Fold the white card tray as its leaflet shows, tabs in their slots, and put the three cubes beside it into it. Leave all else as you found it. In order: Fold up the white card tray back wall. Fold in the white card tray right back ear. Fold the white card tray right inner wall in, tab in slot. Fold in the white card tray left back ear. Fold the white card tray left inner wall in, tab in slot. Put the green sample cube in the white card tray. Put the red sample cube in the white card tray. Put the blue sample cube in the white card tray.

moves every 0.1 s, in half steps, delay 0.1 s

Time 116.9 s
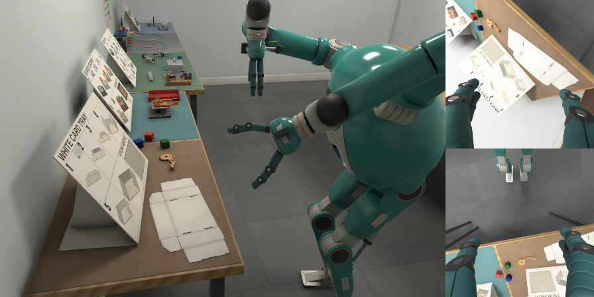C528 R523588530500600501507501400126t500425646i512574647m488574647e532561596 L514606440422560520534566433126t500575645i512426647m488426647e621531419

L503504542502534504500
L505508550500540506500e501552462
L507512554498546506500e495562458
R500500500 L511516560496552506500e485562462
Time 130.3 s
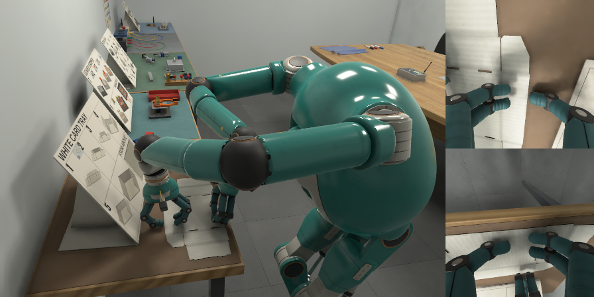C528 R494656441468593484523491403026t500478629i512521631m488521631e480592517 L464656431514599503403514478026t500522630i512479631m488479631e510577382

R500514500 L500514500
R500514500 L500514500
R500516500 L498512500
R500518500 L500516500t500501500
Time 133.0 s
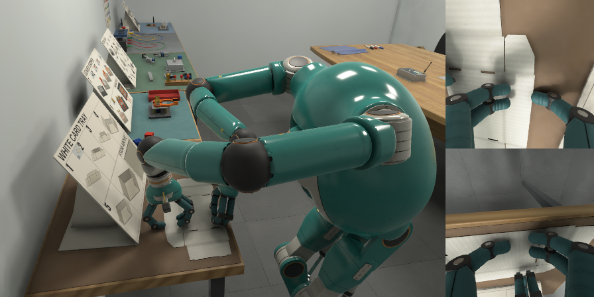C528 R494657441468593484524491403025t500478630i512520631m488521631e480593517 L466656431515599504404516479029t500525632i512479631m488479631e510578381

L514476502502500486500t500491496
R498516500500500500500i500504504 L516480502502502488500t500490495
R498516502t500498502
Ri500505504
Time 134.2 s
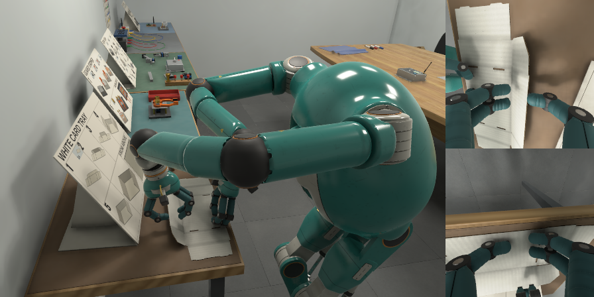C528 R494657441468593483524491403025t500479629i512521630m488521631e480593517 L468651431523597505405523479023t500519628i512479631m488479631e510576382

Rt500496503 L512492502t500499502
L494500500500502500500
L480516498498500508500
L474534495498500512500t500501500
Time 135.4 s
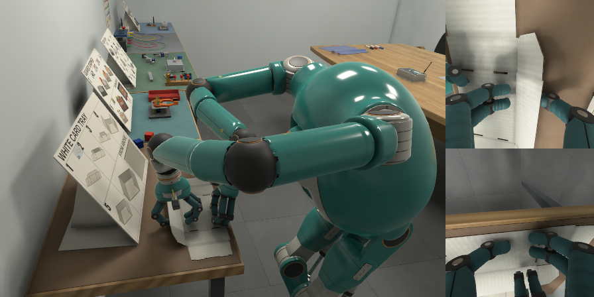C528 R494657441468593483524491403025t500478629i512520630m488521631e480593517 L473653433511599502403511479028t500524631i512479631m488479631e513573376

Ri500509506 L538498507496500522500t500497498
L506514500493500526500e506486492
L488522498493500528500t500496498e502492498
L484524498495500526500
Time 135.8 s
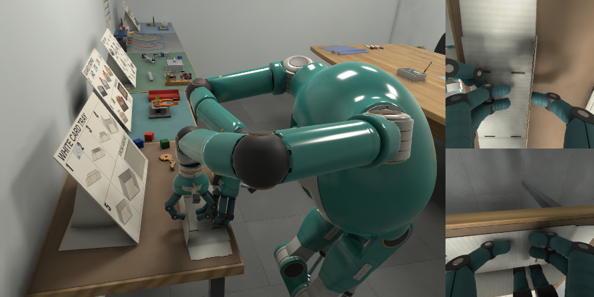C528 R494657441468593483524491403025t500478629i512520630m488521631e480593517 L477654434492600498403492479027t500523629i512479631m488479631e515570373

L488518498498500518500
Ri500510506 Lt500498500
hold
hold
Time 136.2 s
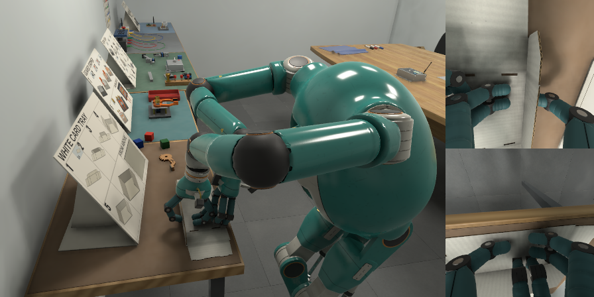C528 R494657441468593483524491403025t500478630i512520630m488521631e480593517 L475656433481598496404481479026t500522629i512479631m488479631e515570373

L500506498
L500516498
Rt500494503i500511506 L500520500
L498516500
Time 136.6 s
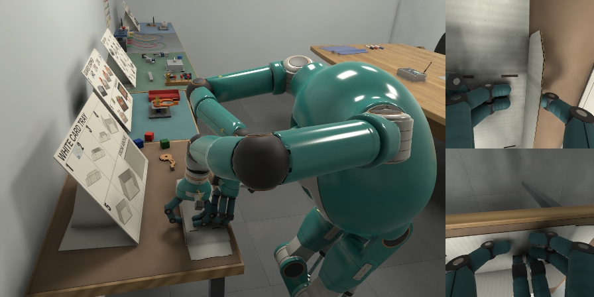C528 R494657441468593483524491403025t500478630i512520630m488521631e481593517 L475657433481598496404481479025t500522629i512480630m488479630e515571373

L498516500i500499501
hold
Li500498502m500499502
Ri500512506 Li500498503
Li500497503m500498503
R498498500t500492503i500515505m500502500 L498516500
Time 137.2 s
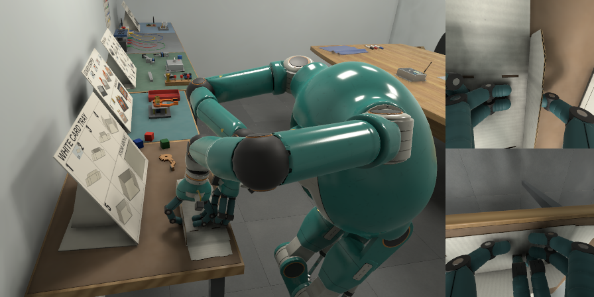C528 R494657441468593483524491403025t500478629i512520630m488521631e480593517 L476658433482598496404481479025t500522629i512480629m488480629e515572373

R498488504 Lt500498500i500497504
R496480514502500500500t500496501i500511503m500502500
R489466546t500503498i500501500 Li500496504m500498503
R480456576t500505497i500492496 L500516500m500498503
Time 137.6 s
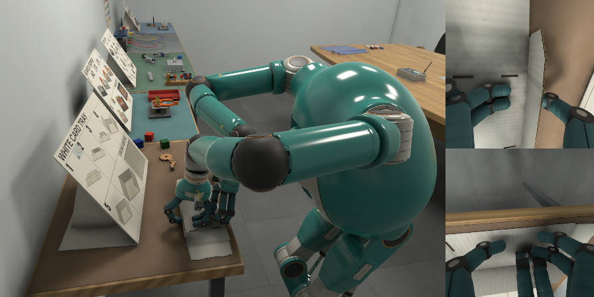C528 R494653445469594485525492403043t500472632i512534635m488529634e480590521 L475657434482598497404482479026t500522630i512479630m488479631e515572373

R474452589i500489496m500494496 Li500497503
R468460587500504498500m500490495
R468474577504502490500i500495498m500496498 L504516496498500504500
R459482567508502482500i500498499m500499500 Li500496504m500495503
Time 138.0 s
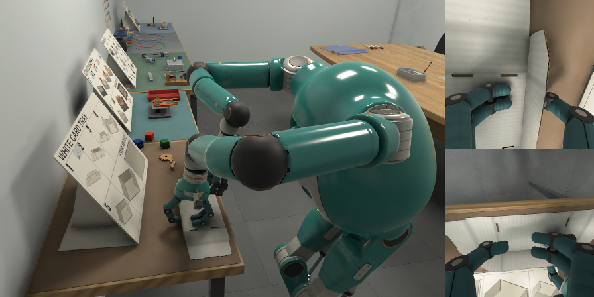C528 R488644464471595486524492403030t500476629i512524631m488522630e479583542 L475657434482598496404481479025t500522630i512480630m488481630e514572374

R449490559513502476500 L502518496t500498499
R443494553515502472500m500501501 Li500495504m500494502
R441496551515502470500 Lt500498498
R435498545515502472500e506486520
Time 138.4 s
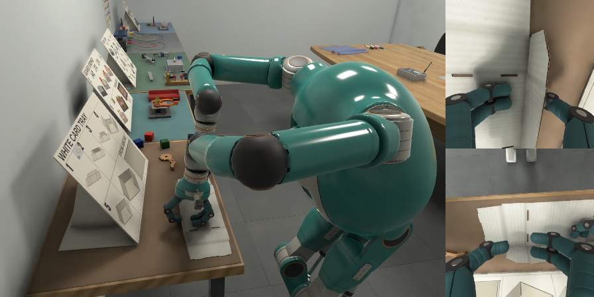C528 R477643477491600496521498402030t500476629i512523631m488523630e482580554 L475657434482598496404481479025t500522630i512480630m488481630e514572374

R423500532510502482500e502490504 Lm500493503
R412502518504500492500e498498494 Li500494505
R408504508 Lm500493503
R416516504 Lm500493503
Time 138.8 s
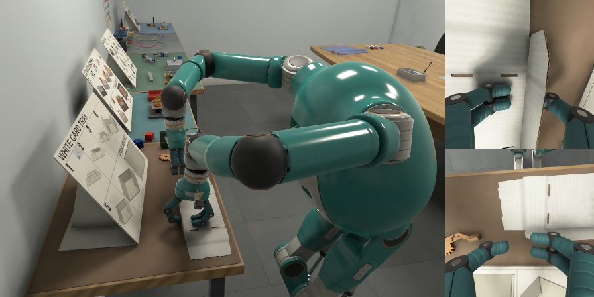C528 R459643483501600500521500402030t500476629i512523631m488523630e482579553 L475657434482598496404481479025t500522630i512480630m488480630e514572374

R452554503
R496580504 Li500494505m500492503
R534554509 Li500493506
R556520509 Lm500492504
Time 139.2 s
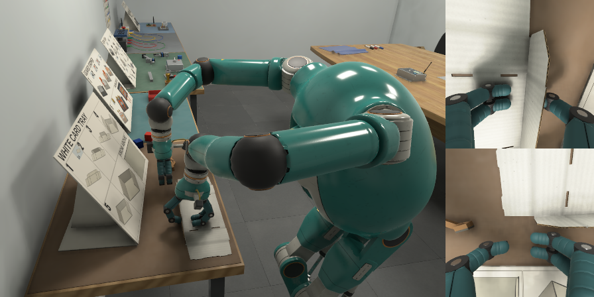C528 R457655484501600500521500402030t500476629i512523631m488523630e482585553 L475657434482598496404481479026t500522629i512480630m488480630e514572374

R562504499 L504516494
R564502487e500496500
R567502471e494496484 Lt500501501
R561502459 Li500492505
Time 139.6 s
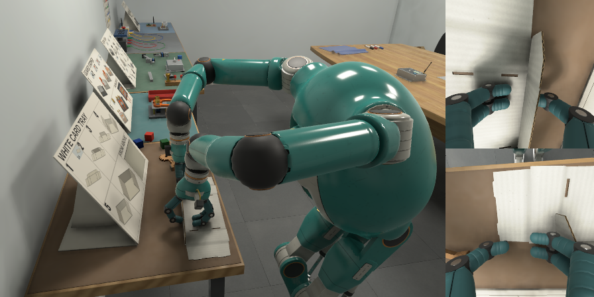C528 R470655482499600500520500402028t500476629i512523631m488520630e482585555 L475657433482598495404481479025t500521629i512480631m488478631e515571373

R533504447
R497502446m500504501 L500516500
R477500457 Li500492505m500495504
R473500471502500500500 Lm500496503
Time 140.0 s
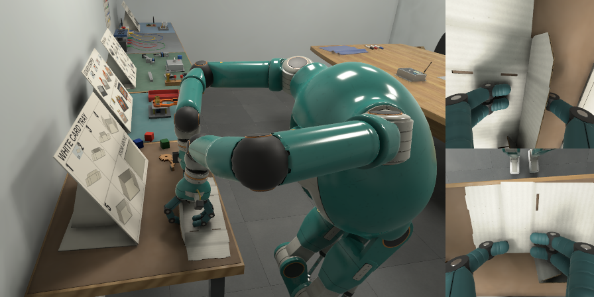C528 R473655471500600500521500402030t500476629i512523631m488523631e480586545 L475657433482598496404481479028t500523630i512479631m488477631e515571373

R482500486
Lt500497498m500497503
hold
Lt500495497m500498503
R500500510498502500500t500495500i500505500m500508501
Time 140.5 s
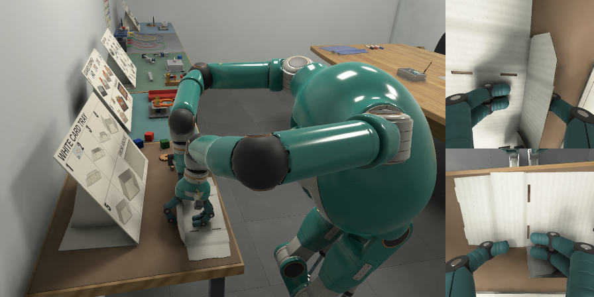C528 R471655470500600501521501402029t500476629i512523631m488522630e479587543 L475657433482598496404481479030t500525631i512479631m488477631e515571373

R515500540496504500500m500509501 Lt500494497i500493504m500499503
R530500571494506498500m500508501 Lt500494497
R536500583488506496500m500502500
R530504575488504496500m500499499 Li500492504m500499503
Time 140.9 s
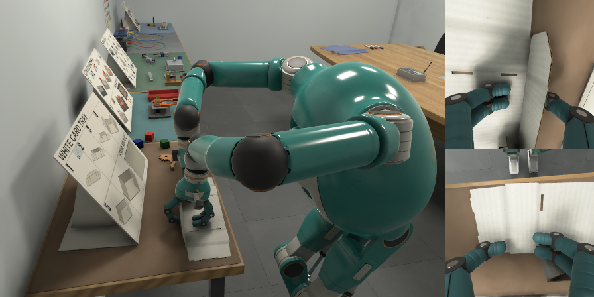C528 R475655480500600497518497402040t500471629i512527631m488531631e484586559 L475657433482598496404481479026t500522629i512479631m488478631e515571373

R515510546494502498500m500497499 Lt500497498
R502514518 Lm500500503
R498516506
R498514498 Lt500498499
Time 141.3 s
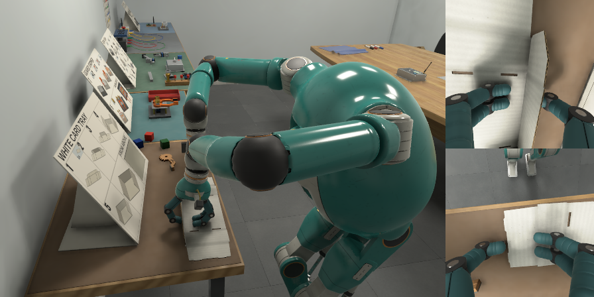C528 R479657489501600492517492402040t500471629i512528631m488528630e487587566 L475657433482598496404481479025t500521629i512479631m488478631e515571373

R500508488 Lt500499499m500500502
R502504482e492498484
R502504486t500500501 Lm500500502
Lt500499499
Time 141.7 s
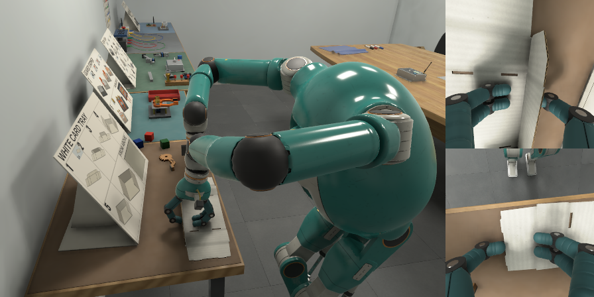C528 R479658487501600493517493402042t500469629i512528631m488528630e486586564 L475657433482598496404481479025t500521629i512479631m488478631e515571373

Rt500503501 Li500491504
hold
Rt500504501
Lt500499500
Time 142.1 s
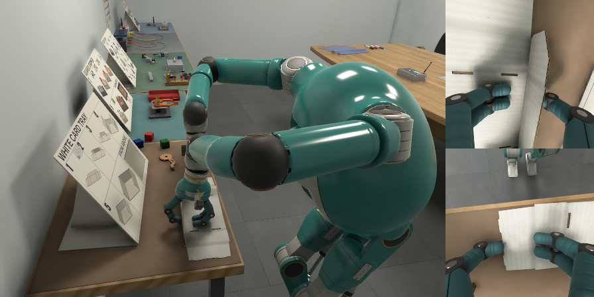C528 R479658487501600493517493402042t500469630i512528631m488528630e486586564 L475657433482598496404481479026t500522629i512480631m488479631e515571373

Rt500505500 L500516500500500504500
L502514500498500514500
Rt500505500 L502514500496498522500i500490504
Rt500506500 L502514498
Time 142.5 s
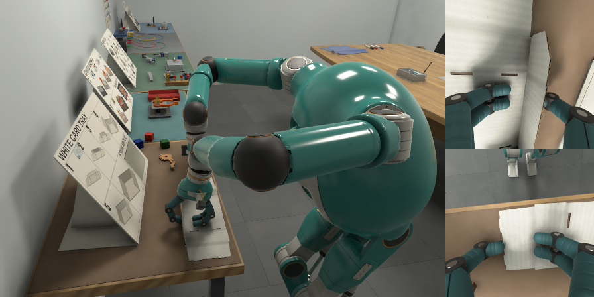C528 R479658487501600493517493402042t500469630i512528631m488528630e486586564 L475657433474596495406473480026t500523630i512480630m488479630e515571372

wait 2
Rt500506499
R500504494
R500500496 Lt500497498m500499502
R500494498496500498500t500506499 Li500489504
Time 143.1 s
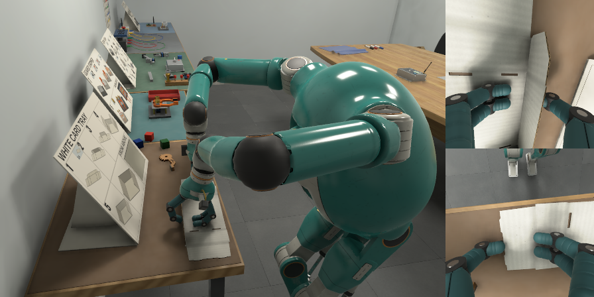C528 R479658487501600493517493402041t500470630i512528631m488528630e486586564 L475657433473596495406472479026t500523630i512480630m488479631e515571372

R500486496492500498500
R500480492490500498500 Li500489505
R502474486488500498500 Lm500499502
R502474484488500498500t500506498
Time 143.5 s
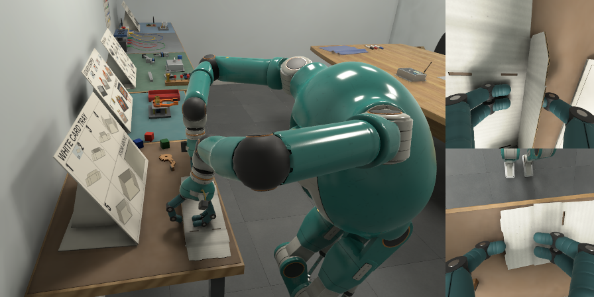C528 R479654487502599487516487402040t500470631i512528631m488528630e487585567 L475657433473596494406472479026t500522630i512479630m488479631e515571372

R502486488t500506497
R502496490496498500500 Li500489505
hold
R500502492 Lm500498502
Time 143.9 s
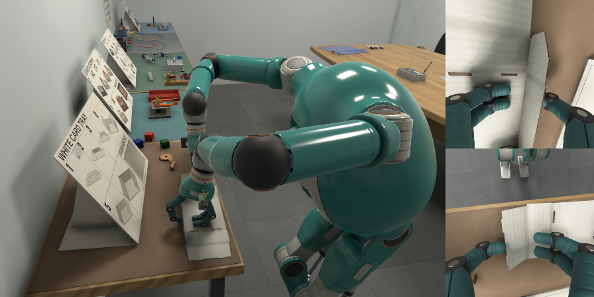C528 R479651486503599484517484403039t500472629i512528631m488528630e488584568 L475657433473596494406472479026t500522630i512479630m488479631e515571372

hold
hold
R502492484492500498500 Lt500497498
R502482478488500498500
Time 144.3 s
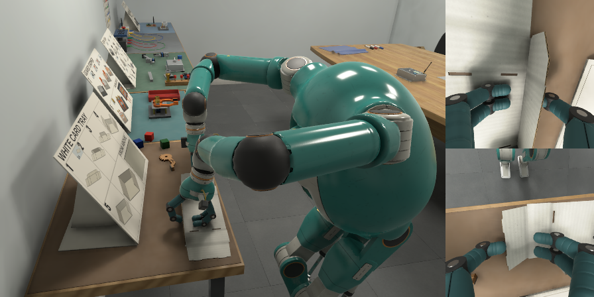C528 R479650485503598482517482403039t500471628i512528631m488528630e488584569 L475657433473596494406472479026t500522630i512479630m488479631e515571372

R500488492494500498500
R498504512504500500500t500503501 Lt500498498
R495524524510500502500t500500501 Li500489506
R495538526512500502500t500496501
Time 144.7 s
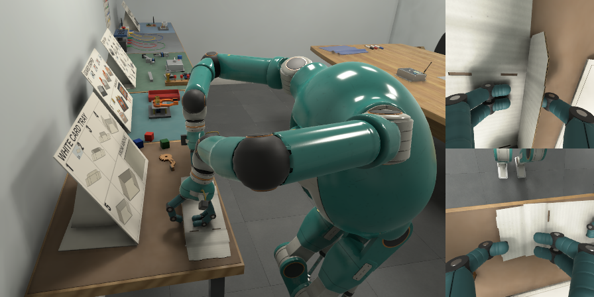C528 R479651487503599483517483403035t500475629i512528631m488528630e489584570 L475657433473596494406472479026t500522629i512479630m488479631e515571372

R496540516512500502500t500496501
R498534500510500502500
R500520488
R502506480t500499500
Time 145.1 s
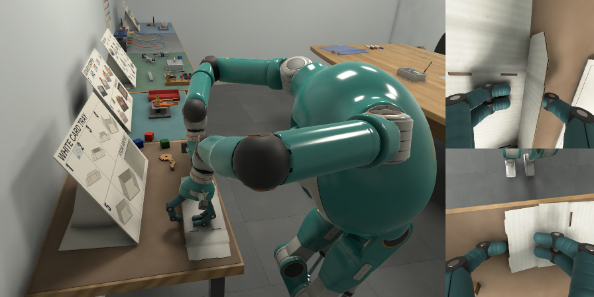C528 R479658488501600490517490402039t500472629i512528631m488528630e487587567 L475657433473596494406472479026t500522629i512479630m488479631e515571372

R509498476498500498500
R513494474494500498500 Li500489506
R513476476490500498500 Lt500498499
R512456478484500498500e504478510
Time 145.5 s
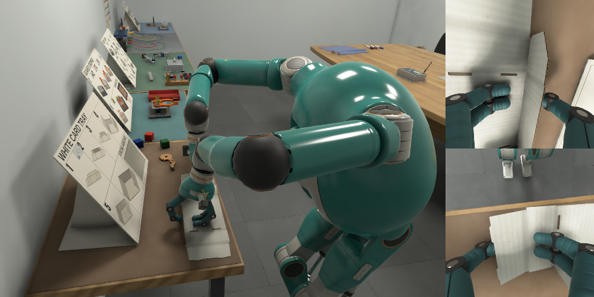C528 R481655483503599486517486402040t500470629i512528631m488528630e486587564 L475657433473596494406472479026t500522629i512479630m488479631e515571372

R513442470478500496500
R515434456476500495500
R519442442478500496500
R521456432480500496500t500501500 Lm500498501
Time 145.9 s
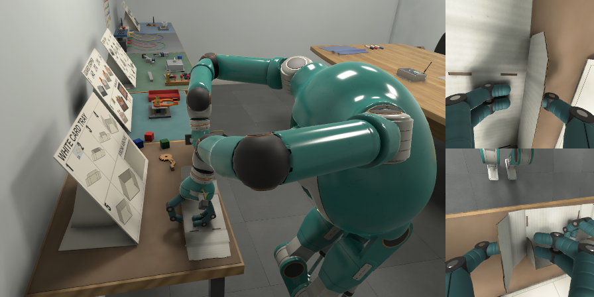C528 R484642473505595470516469406040t500470629i512528631m488528630e486583565 L475656433473596494406472479026t500522629i512479631m488479631e515571373

R522476428482500496500
R519494432484500498500
R513516456490500498500
R502526480 Li500488506
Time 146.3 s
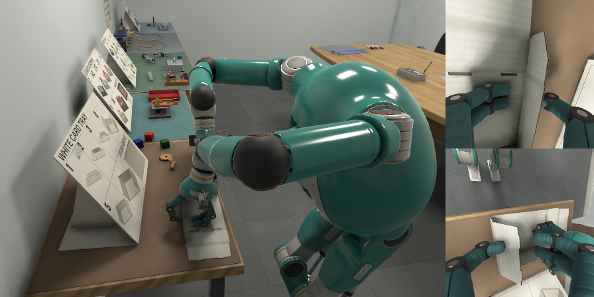C528 R489640459507591460515459410040t500471629i512528631m488528630e483587558 L475656433473596494406472479026t500522629i512479631m488479631e515571373

R500520494498500500500
Lt500498500
Rt500499501
R498506500
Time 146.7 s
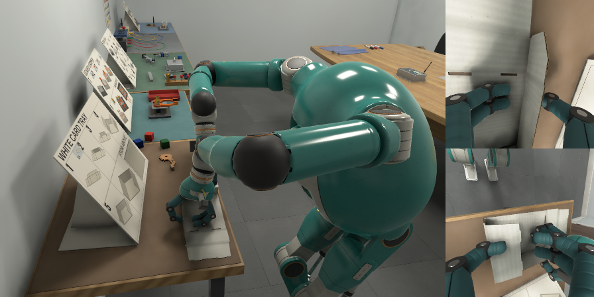C528 R489642459507591459515458410039t500472629i512528631m488528630e483588557 L475656433473596494406472479026t500522630i512479631m488479631e515571373

R498502506t500503501i500496500m500496500 Lm500499501
R493482534t500504501i500495500m500495500
R487464564t500501500i500498499m500499500e525464565 Lt500499499
R482464584502500500500t500506498i500494498m500494498e534458579
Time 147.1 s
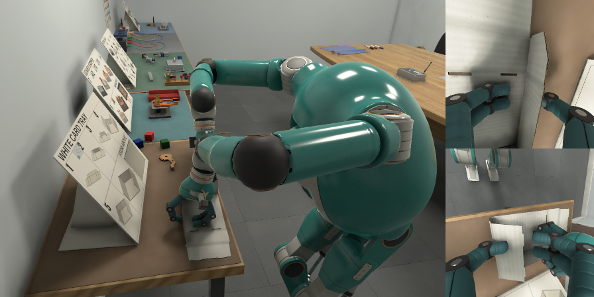C528 R487638466507591459515459410032t500475629i512524631m488524630e486584565 L475656433473596494406472479026t500522630i512479631m488479631e515571373

R482474590504500500500t500513494i500489496m500489496e542464581
R482494594508500500500t500515492i500487494m500487494 L502516498500500502500
R482510590512500502500t500496503i500503502m500503502
R486530576512500502500m500507504 Li500489506
